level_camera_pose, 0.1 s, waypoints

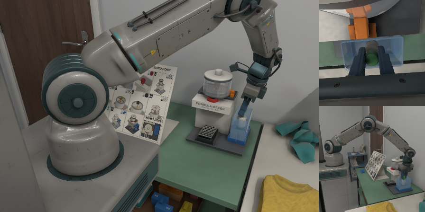R 308 458 817, -18 98 10, 45 -1 89, 20. Base. Camera 582, 0 47 88, 100 0 0
R577614454482598510545499589020 B500500500

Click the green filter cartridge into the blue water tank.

R577618454482598510545499589013
